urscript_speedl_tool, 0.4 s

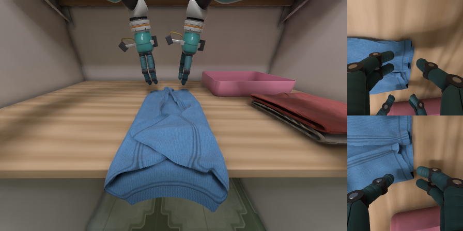R 39 88 475, -14 98 15, 2 -15 99, 36, tips 0 -27 146, 12 26 147, -12 26 147. L -79 86 473, 14 98 15, -3 -15 99, 35, tips 0 27 146, 12 -25 146, -12 -26 147. Base. Head 2 28. Camera 951, 0 47 88, 100 0 0

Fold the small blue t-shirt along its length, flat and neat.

speedl(in_tool([0.006, 0.012, 0.032, 0.22, 0.00, 0.01]), a=5) # right
rq_move(182) # right
set_thumb([0.000, 0.000, 0.000]) # right
set_index([0.000, 0.000, 0.000]) # right
set_middle([0.000, 0.000, 0.000]) # right
speedl(in_tool([0.000, 0.004, 0.028, 0.23, -0.01, -0.01]), a=5) # left
rq_move(184) # left
set_thumb([0.000, 0.000, 0.000]) # left
set_index([0.000, 0.000, 0.000]) # left
set_middle([0.000, 0.000, 0.000]) # left
set_base([0.000, 0.000, 0.000])
set_head([0.00, 0.00])
